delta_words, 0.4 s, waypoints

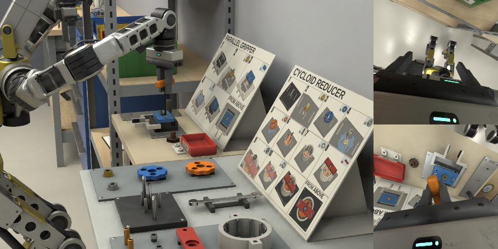R -69 446 1821, 0 100 0, -73 0 68, 17. L -422 361 2205, 0 100 0, 38 0 -92, 110. Base. Camera 584, 0 29 96, 100 1 0

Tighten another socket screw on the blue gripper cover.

R down 1 cw 48 close 17 L right 0 B500500500
